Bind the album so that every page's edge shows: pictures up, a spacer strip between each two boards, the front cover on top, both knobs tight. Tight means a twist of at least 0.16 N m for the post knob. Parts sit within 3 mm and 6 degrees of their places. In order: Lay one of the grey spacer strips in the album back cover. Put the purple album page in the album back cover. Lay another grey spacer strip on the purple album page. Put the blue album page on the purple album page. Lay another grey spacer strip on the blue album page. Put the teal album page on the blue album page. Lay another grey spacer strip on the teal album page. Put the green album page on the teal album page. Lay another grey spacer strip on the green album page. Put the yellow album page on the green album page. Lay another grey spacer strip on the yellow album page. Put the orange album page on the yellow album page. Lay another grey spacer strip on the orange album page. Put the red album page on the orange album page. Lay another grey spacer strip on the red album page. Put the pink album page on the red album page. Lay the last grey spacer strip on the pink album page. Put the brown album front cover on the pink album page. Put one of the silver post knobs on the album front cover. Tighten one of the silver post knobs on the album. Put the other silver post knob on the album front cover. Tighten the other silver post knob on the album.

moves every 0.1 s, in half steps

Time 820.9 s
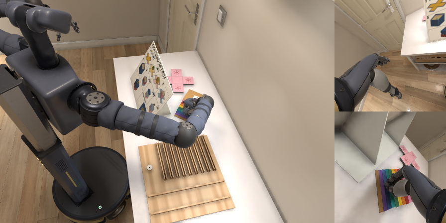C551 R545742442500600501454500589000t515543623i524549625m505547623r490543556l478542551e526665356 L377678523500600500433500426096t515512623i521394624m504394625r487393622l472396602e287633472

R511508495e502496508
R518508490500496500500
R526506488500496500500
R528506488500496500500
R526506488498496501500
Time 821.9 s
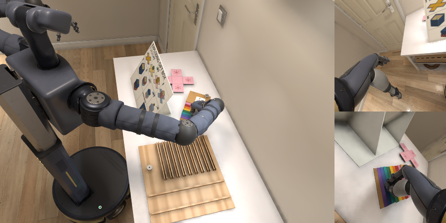C551 R556742437500600501448499585000t515543623i524549625m505548624r490543556l478542551e527666359 L377678523500600500433500426096t515512623i521394624m504394625r487393622l472396602e287633472

R524506489498496501500
R524506489500496500500
R525506486500496500500
R525506486498496501500
R523506487498496501500
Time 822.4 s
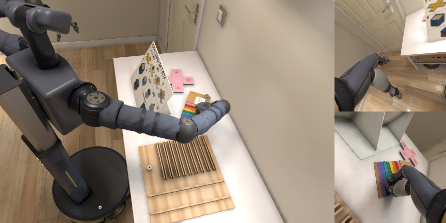C551 R561742435500600501445499583000t515543623i524549625m505548624r490543556l478542551e527668362 L377678523500600500433500426096t515512623i521394624m504394625r487393622l472396602e287633472

R522506489
R518506490498498499500
R511506495
R505506496500498500500
hold
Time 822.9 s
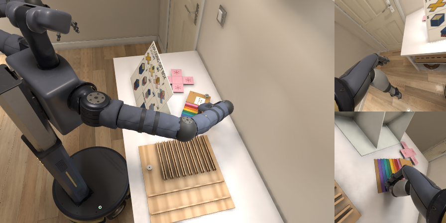C551 R564742433500600501443499582000t515543623i524549625m505548624r490543556l478542551e528669365 L377678523500600500433500426096t515512623i521394624m504394625r487393622l472396602e287633472

hold
R501500498
R501492498
R498478501e500482494
R492464507
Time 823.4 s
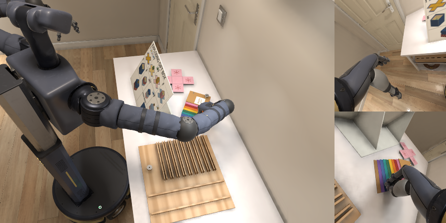C551 R564739433500600501443500582000t515544623i524550625m505548624r490543556l478542551e528667364 L377678523500600500433500426096t515512623i521394624m504394625r487393622l472396602e287633472

R468468518500496500500
R443484527498490501500
R427494536498488501500
R420498540500488500500e501490496
R418498539500488500500
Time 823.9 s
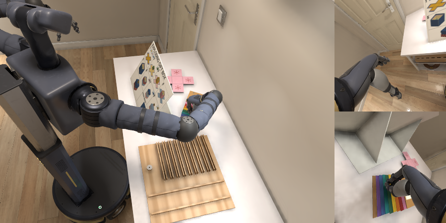C551 R547736442500600500436500577000t515544623i524550625m505548624r490543556l478542551e528664361 L377678523500600500433500426096t515512623i521394624m504394625r487393622l472396602e287633472

R422498538500488500500
R435500534501490502500
R448504528501492502500
R466512518500494500500
R480522510502496499500
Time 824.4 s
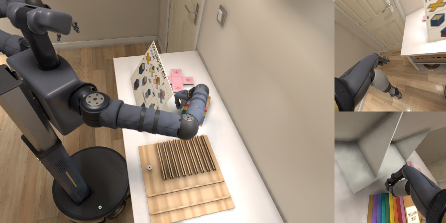C551 R533737449500600500430501572000t515544623i524550625m505548624r490543556l478542551e528664364 L377678523500600500433500426096t515512623i521394624m504394625r487393622l472396602e287634472

R491530505
R497530503e501506512
R501524502
R502516499500500500500
R505510494
